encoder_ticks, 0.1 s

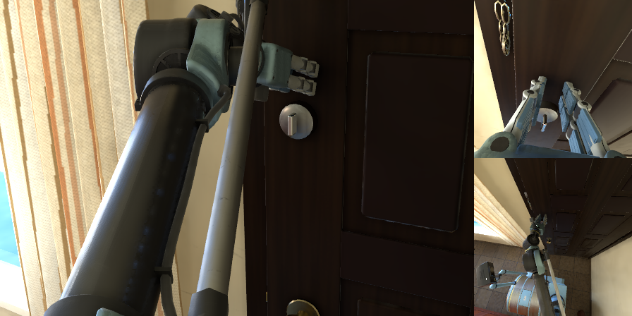R joints -116 -5 76 -52 33 56, 51 672 1339, 0 94 -33, 100 0 0, 32. Camera 471 -163 1551, -50 79 -34, 85 53 -3
726,1990,2912,1456,2418,2682,32

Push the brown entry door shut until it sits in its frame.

736,2014,2920,1453,2406,2681,32
